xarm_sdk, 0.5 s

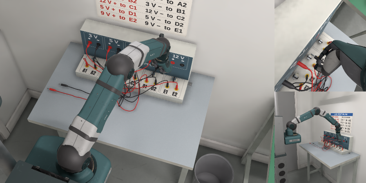R 697 -92 146, 13 58 -80, 5 -81 -58, 0, tips 19 34 107, 19 52 109, 7 45 63. Base. Camera -316 -374 1517, 52 20 -83, 36 -93 0
arm.set_servo_cartesian([696.9, -92.5, 146.3, -144.2, -7.4, -2.1])
arm.set_gripper_position(0)
arm.move_thumb(18.8, 33.8, 106.7)
arm.move_index(18.9, 52.3, 108.9)
arm.move_middle(6.8, 44.6, 63.1)
base.move(0.0, 0.0, 0.0)

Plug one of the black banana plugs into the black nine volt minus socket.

arm.set_servo_cartesian([708.4, -95.9, 145.4, -145.1, -11.0, -0.5])
arm.move_thumb(19.8, 47.2, 98.2)
arm.move_index(23.0, 36.2, 97.3)
arm.move_middle(6.8, 44.7, 63.1)
